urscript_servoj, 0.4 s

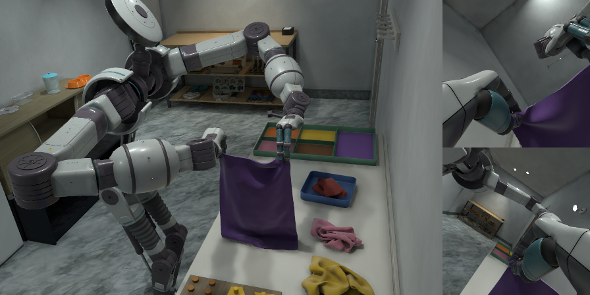R joints 130 94 -121 130 -26 51 100, 407 -238 366, 4 57 -82, 6 82 57, 0, tips 18 52 151, 29 66 154, 6 68 154. L joints 119 20 -118 94 30 26 64, 634 -250 367, -4 -63 -77, 5 77 -64, 0, tips 20 -50 152, 26 -68 155, 6 -62 152. Torso joints 528. Base. Camera 716 -1452 1024, -21 87 -45, 98 20 -7
servoj([2.2631, 1.6483, -2.1150, 2.2674, -0.4542, 0.8851, 1.7372]) # right
rq_move(255) # right
set_thumb([0.018, 0.052, 0.151]) # right
set_index([0.029, 0.066, 0.154]) # right
set_middle([0.006, 0.068, 0.154]) # right
servoj([2.0856, 0.3473, -2.0610, 1.6392, 0.5301, 0.4601, 1.1133]) # left
rq_move(255) # left
set_thumb([0.020, -0.050, 0.152]) # left
set_index([0.026, -0.068, 0.155]) # left
set_middle([0.006, -0.062, 0.152]) # left
set_torso([0.528])
set_base([0.000, 0.000, 0.0000])

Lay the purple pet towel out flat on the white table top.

servoj([2.1934, 1.5332, -2.1212, 2.3370, -0.5720, 0.7070, 1.8106]) # right
set_thumb([0.025, 0.078, 0.140]) # right
set_index([0.029, 0.049, 0.146]) # right
set_middle([0.006, 0.058, 0.149]) # right
servoj([2.0850, 0.4153, -2.1205, 1.6749, 0.4833, 0.4867, 1.1011]) # left
set_thumb([0.025, -0.079, 0.140]) # left
set_index([0.029, -0.046, 0.146]) # left
set_middle([0.007, -0.057, 0.149]) # left
